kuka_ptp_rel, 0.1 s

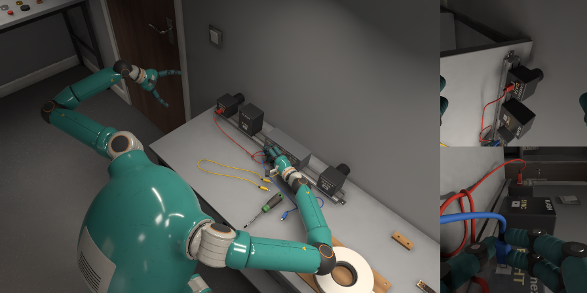R joints 77 64 -59 101 -13 21 82, 568 -12 73, 26 96 -10, -3 11 99, 5, tips 0 -22 146, 12 0 139, -12 -1 139. L joints 135 141 -95 125 -70 54 13, 437 440 192, 72 -25 -65, 69 13 71, 126, tips 0 75 145, 12 -74 147, -12 -74 147. Torso joints 383. Base. Camera -222 -583 1165, 45 49 -75, 73 -68 0

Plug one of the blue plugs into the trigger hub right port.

R: PTP_REL {A1 0.46, A2 -0.42, A3 -0.10, A4 -1.43, A5 0.06, A6 0.93, A7 0.07}
R: GRIP(0.0)
L: PTP_REL {A1 -0.02, A2 -0.11, A3 -0.05, A4 -0.06, A5 -0.04, A6 -0.05, A7 0.03}
